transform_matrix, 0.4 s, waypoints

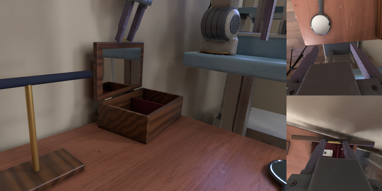R 605 -315 236, 6 -35 -93, -98 -18 0, 43. L 542 66 262, 0 0 -100, 0 -100 0, 80. Camera 1026 130 249, -73 -63 -28, -67 74 6
right matrix: 0.169 -0.983 0.064 0.605 -0.919 -0.181 -0.350 -0.315 0.355 0.000 -0.935 0.236; gripper: 0.043
left matrix: 1.000 0.000 0.000 0.542 0.000 -1.000 0.000 0.066 0.000 0.000 -1.000 0.262; gripper: 0.080

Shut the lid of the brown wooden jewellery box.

right matrix: 0.168 -0.984 0.065 0.605 -0.919 -0.181 -0.350 -0.317 0.356 -0.001 -0.934 0.233; gripper: 0.028
